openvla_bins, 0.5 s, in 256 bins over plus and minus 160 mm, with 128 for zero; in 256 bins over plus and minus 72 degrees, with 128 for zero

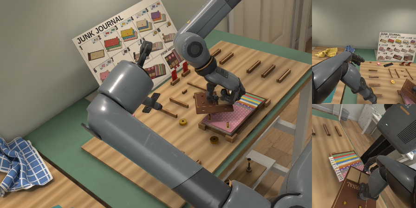R 209 -8 1100, 4 77 64, 98 9 -18, 19, tips 17 21 108, 26 71 110, 6 44 69, -13 41 61. L -51 1 824, 44 27 85, 88 6 -48, 96, tips 17 13 122, 29 -106 123, 6 -107 125, -18 -107 121. Base. Camera 1581, -14 -78 -61

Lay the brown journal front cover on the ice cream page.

139 140 111 133 155 149 13 128 128 128 128 128 128 128 128 128 128 128 128 128 128 128 128 128 128 255 128 128 128 128 128 128 128 128 128 128 128 128 128 128 128
